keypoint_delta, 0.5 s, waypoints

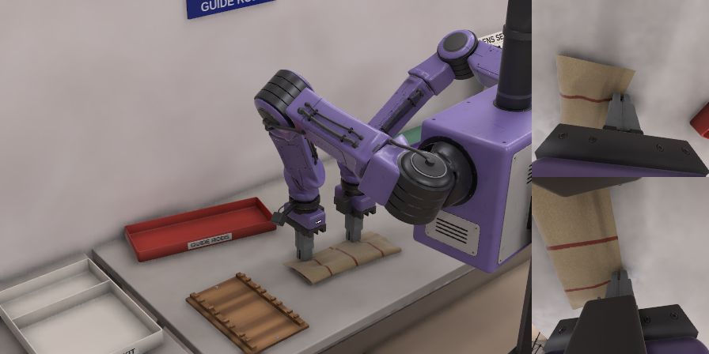R 190 1002 1611, 0 100 1, -59 -1 80, 3. L 69 1002 1534, 0 100 0, -59 0 80, 4. Base. Camera 1815, -1 46 89, 100 2 0

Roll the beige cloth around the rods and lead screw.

R488501517502500497497500505 L491501512498500504503500496 B500500500
